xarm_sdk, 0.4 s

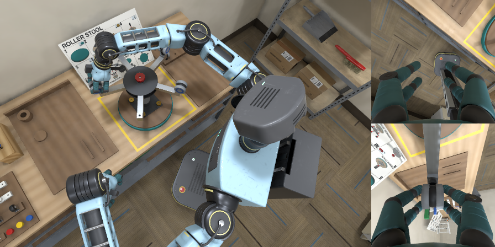R 650 -63 1099, 32 29 -90, -68 74 0, 31, tips 18 -24 130, 19 23 131, -19 23 131, -19 -25 131. L 401 274 1125, 0 0 -100, 6 -100 0, 45, tips 18 30 131, 19 -31 131, -19 -31 131, -19 31 131. Base. Camera 217 240 1861, 5 -36 -93, -93 -36 9
right.set_servo_cartesian([649.5, -62.7, 1098.9, -179.8, 25.8, -137.4])
right.set_gripper_position(238)
right.move_thumb(18.2, -24.4, 130.4)
right.move_index(18.6, 23.0, 130.7)
right.move_middle(-18.6, 22.9, 130.8)
right.move_ring(-18.6, -24.6, 131.1)
left.set_servo_cartesian([400.9, 273.9, 1124.6, -180.0, -0.2, 3.7])
left.set_gripper_position(343)
left.move_thumb(18.4, 30.2, 131.0)
left.move_index(18.6, -31.1, 130.7)
left.move_middle(-18.6, -30.6, 131.1)
left.move_ring(-18.6, 30.5, 131.1)
base.move(0.0, 0.0, 0.0)

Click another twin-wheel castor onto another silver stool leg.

right.set_servo_cartesian([650.8, -63.5, 1097.8, -179.7, 25.2, -137.3])
right.set_gripper_position(125)
right.move_thumb(18.3, -3.3, 122.7)
right.move_index(18.6, -8.4, 116.1)
right.move_middle(-18.6, -8.3, 116.2)
right.move_ring(-18.6, 8.5, 115.8)
left.set_servo_cartesian([402.6, 273.6, 1124.2, -179.9, -0.1, 3.7])
left.set_gripper_position(339)
left.move_thumb(18.5, 30.4, 131.1)
left.move_index(18.6, -31.0, 130.7)
left.move_middle(-18.6, -30.2, 131.0)
left.move_ring(-18.6, 30.5, 131.2)
base.move(-0.2, -0.1, 0.0)
